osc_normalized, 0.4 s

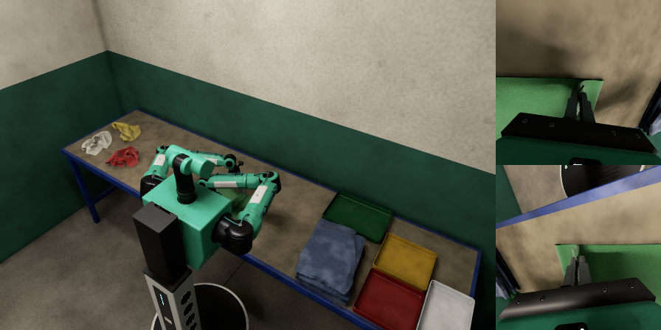R 363 95 56, -1 -45 -89, 1 89 -45, 4. L 580 92 56, -1 -44 -90, -1 -90 44, 6. Base. Camera -639 -777 1470, 64 44 -63, 56 -83 0

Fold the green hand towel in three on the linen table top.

[0.007, 0.152, -0.138, -0.122, 0.004, -0.002, 0.97, 0.010, 0.155, -0.135, -0.133, 0.006, -0.003, 0.86, 0.000, 0.000, 0.000]
